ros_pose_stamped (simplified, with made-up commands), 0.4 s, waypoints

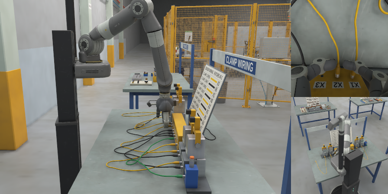R 463 -201 898, 5 8 -100, 15 99 9, 13, tips 0 -19 158, 30 124 157, 0 17 160, -30 124 157. Base. Camera 60 -1640 1409, 19 96 -22, 98 -19 0
pose: {position: {x: 0.4630, y: -0.2011, z: 0.8981}, orientation: {x: 0.075, y: 0.996, z: 0.042, w: 0.022}}
gripper: {position: 0.0133}
thumb: {thumb_x: 0.0000, thumb_y: -0.0191, thumb_z: 0.1581}
index: {index_x: 0.0303, index_y: 0.1243, index_z: 0.1568}
middle: {middle_x: 0.0000, middle_y: 0.0175, middle_z: 0.1599}
ring: {ring_x: -0.0303, ring_y: 0.1243, ring_z: 0.1570}
base: {forward: 0.0000, left: 0.0000, turn_left: 0.000}

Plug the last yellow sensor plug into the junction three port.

pose: {position: {x: 0.4629, y: -0.2009, z: 0.8983}, orientation: {x: 0.074, y: 0.996, z: 0.042, w: 0.023}}
gripper: {position: 0.0022}
thumb: {thumb_x: 0.0000, thumb_y: -0.0132, thumb_z: 0.1581}
index: {index_x: 0.0303, index_y: 0.1244, index_z: 0.1572}
middle: {middle_x: 0.0000, middle_y: 0.0125, middle_z: 0.1599}
ring: {ring_x: -0.0303, ring_y: 0.1251, ring_z: 0.1573}
